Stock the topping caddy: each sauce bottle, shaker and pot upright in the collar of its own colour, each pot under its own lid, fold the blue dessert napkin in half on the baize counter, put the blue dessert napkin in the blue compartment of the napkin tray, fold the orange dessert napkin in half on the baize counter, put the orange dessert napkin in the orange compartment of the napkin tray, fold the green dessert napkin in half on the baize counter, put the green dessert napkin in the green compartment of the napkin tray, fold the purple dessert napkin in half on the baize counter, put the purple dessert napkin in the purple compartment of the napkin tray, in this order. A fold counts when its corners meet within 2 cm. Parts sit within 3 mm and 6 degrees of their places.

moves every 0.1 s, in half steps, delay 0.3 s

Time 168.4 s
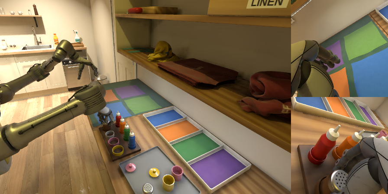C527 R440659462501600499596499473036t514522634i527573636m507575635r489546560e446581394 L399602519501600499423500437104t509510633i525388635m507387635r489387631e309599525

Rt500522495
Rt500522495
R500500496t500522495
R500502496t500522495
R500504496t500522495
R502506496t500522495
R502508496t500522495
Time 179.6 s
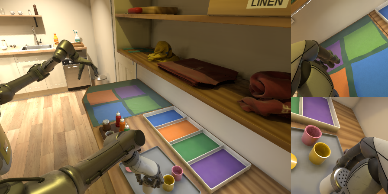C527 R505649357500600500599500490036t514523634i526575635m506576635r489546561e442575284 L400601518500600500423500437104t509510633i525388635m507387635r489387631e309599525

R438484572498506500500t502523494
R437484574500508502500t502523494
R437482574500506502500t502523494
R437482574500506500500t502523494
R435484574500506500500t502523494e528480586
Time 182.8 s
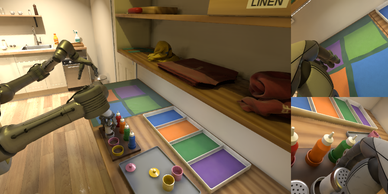C527 R447653445500600500596500473036t514523634i526575635m507576635r489546560e453573377 L399601519501600500423500437104t509510633i525388635m507387635r489387631e308599525

Rt502523494
R500498500t502523494
R502500502t502523494
R504504502t502523494
R502506500t502523494
R500508498t502523494
R500508498t502523494
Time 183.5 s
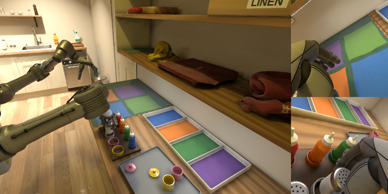C527 R448653446500600500596500473036t514523634i526575635m507576635r489546560e453574377 L399601519501600500423500437104t509510633i525388635m507387635r489387631e309599525

R502508498t502523494m499488496
R500508496t502523494
R500510496t502523494
R498510498t502523494
R500508498t502523494
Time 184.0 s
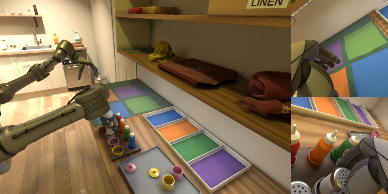C527 R448656446500600500596500473036t514523634i526575635m506576635r489546560e453575378 L399601519501600500423500437104t509510633i525388635m507387635r489387631e309599525

R500508498t502523494
R500508496t502523494
R500510496t502524494
R500508496t501524494
R500508498t501524494
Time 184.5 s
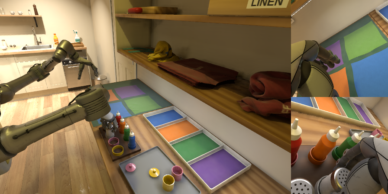C527 R448659446500600500596500473036t514523634i526575635m506576635r489546560e454577379 L399601519501600500423500437104t509510633i525388635m507387635r489387631e308599525

R500508498t501524494
R500510496t501524494
R500510496t501524494
R500498496t501524494
Rt501524494
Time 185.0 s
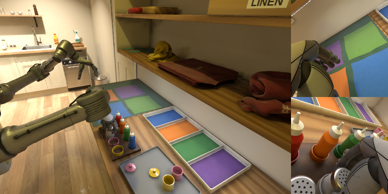C527 R448662446500600500596500473036t514523634i526574635m506576635r489546560e454578379 L399601519501600500423500437104t509510633i525388635m507387635r489387631e308599525

Rt501524494
Rt501524494
Rt501524494
Rt501524494
Rt501521495i499490498m500490497
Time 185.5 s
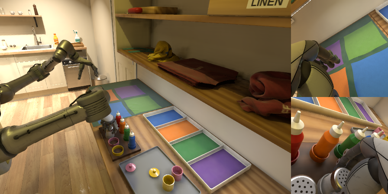C527 R448662446500600500596500473036t514523634i526574635m506576635r489546560e454578379 L399601519501600499423500437104t509510633i525388635m507387635r489387631e309599525

Rt500510498i499495499m500495499
Rt500499500i499500500m500500501
Ri500501500m500501500
Ri500501500
Rt500501500i500501500m500501499
Rt500499500i500502500m500502500
Rt499496500i500506500m500506500r500499502
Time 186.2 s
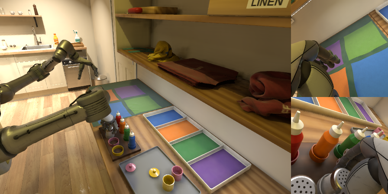C527 R448662446500600500596500473040t514520634i526576636m506577635r489546560e454578379 L399601519501600500423500437104t509510633i525388635m507387635r489387631e309599525

Rt499492500i500511500m500509501r500498505
Rt499491500i500511500m500510500r500499506
Rt499495500r500499506
Rt500499500m501504500r500499506
hold
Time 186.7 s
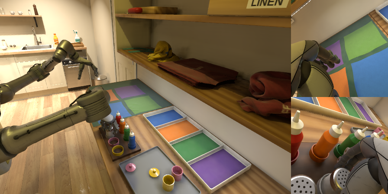C527 R448662446500600500596500473057t512513634i526586636m506586635r489545565e454578379 L399601519501600500423500437104t509510633i525388635m507387635r489387631e309599525

hold
Rr500500501
R500496498
R500492498
R500482498
R500472496
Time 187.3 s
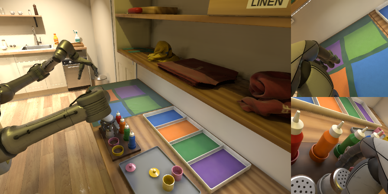C527 R448662446500600500596500473061t512512634i526589636m507590635r489544571e454578379 L399601519501600500423500437104t509510633i525388635m507387635r489387631e309599525

R500460496
R500450498
R500446498
R500448498
R500464498
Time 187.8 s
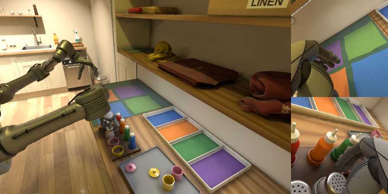C527 R449654446500600500596500473061t512512634i526589636m507590635r489544571e453574377 L399601519501600500423500437104t509510633i525388635m507387635r489387631e309599525

hold
R500496498
hold
Ri500501500
R503494486t499496500i500505500m500504500
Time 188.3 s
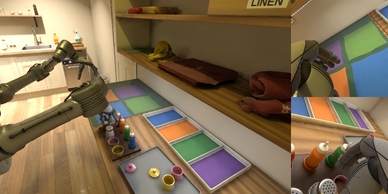C527 R449646446500600500596500473061t512512634i526589636m507590635r489544571e452570376 L399601519501600500423500437104t509510633i525388635m507387635r489387631e309599525

R508488471t499493500i500508500m500507500
R515482449t499493500m500507500
R522476430
R527470418
R530468412498502500500
R540474411
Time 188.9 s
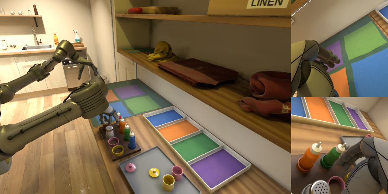C527 R451644439500600500596500473075t511505634i526597636m507597635r489544571e455567366 L399602519501600499423500437104t509510633i525388635m507387635r489387631e309599525

R555484416
R567492424
R574496427
R578496431e497504420
R578496435500500498500
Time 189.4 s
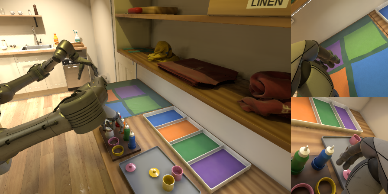C527 R462638417500600500596500473077t511504634i526597636m507597635r489544571e458565341 L399601518501600499423500437104t509510633i525388635m507387635r489387631e308599525

R576498437
R576500439
R581506449
R590512458
R594514464
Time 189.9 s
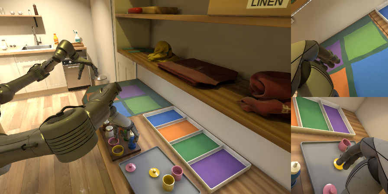C527 R483638400500600499596500473077t511504634i526597636m507597635r489544571e457567321 L399601518501600500423500437104t509510633i525388635m507387635r489387631e309599525

R594514466
R594514466e506514498
R594516466
R592516468
R592518470
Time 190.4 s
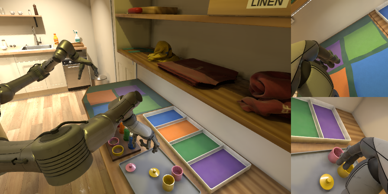C527 R507641390500600499596500473077t511504634i526597636m507597635r489544571e457572315 L400601518501600500423500437104t509510633i525388635m507387635r489387631e309599525

R592516470
R592516470
R575530477
R551550485
R526564492
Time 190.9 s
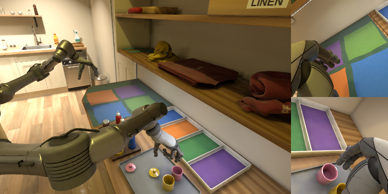C527 R532646381500600499596500473077t511504634i526597636m507597635r489544571e460578318 L400601518501600500423500437104t509510633i525388635m507387635r489387631e308599525

R508568497
R498558500
R496542502
R496522502
hold
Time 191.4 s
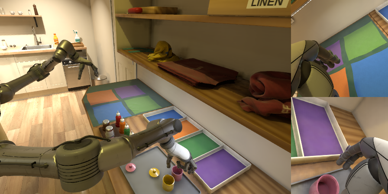C527 R543661378500600499596500473077t511504634i526597636m507597635r489544571e462586321 L400601518501600500423500437104t509510633i525388635m507387635r489387631e308599525

hold
hold
hold
hold
R496496502
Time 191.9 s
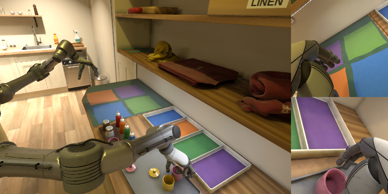C527 R542665378501600499596499473077t511504634i526597636m507597635r489544571e463588321 L400601518501600500423500437104t509510633i525388635m507387635r489387631e308599525

hold
R496496502
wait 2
R498500500m500499500
Rt501504500i500496500m500496500
R496500500m500495500
Rt501504500i500496500m500495500
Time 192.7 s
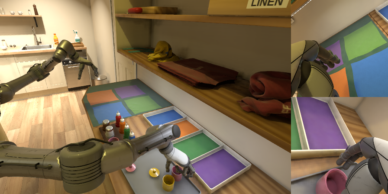C527 R542665379501600499596499473077t511504634i526597636m507597635r489544571e463588322 L400601518501600500423500437104t509510633i525388635m507387635r489387631e308599525

Rt501504500i500495500m500495500
Rt501504500i500495500m500495500
Rt501504500i500495500m500495500
Rt501504500i500495500m500495500
Rt501504500i500495500m500495500
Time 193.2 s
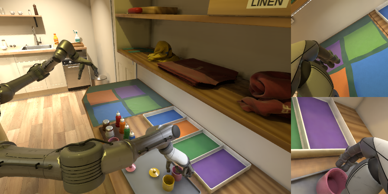C527 R542665379501600499596499473063t512510634i526590636m507590635r489544571e463588322 L400601518501600500423500437104t509510633i525388635m507387635r489387631e308599525

Rt501504500i500495500m500495500
Rt501504500i500495500m500495500
Rt501504500i500495500m500495500
Rt501504500i500494500m500495500
Rt500501500i500499500m500499500
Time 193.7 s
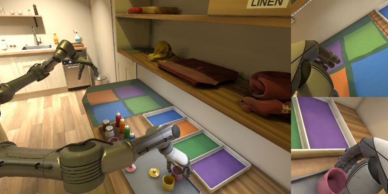C527 R542665379501600499596499473050t513516634i526582636m507582636r489544571e463588322 L400601518501600500423500437104t509510633i525388635m507387635r489387631e308599525

Rt501510499i499496499m500496499r500500499
Rt501520497i499492498m499492497r500500497
Rt502526495i498488498m499489496
Rt502524495r500500497
R498494500t502525494i498486497m500487496r500500497
R498480500t502525495r500500497
R498460500t502525495r500500497
R496438502t501525494r500501497
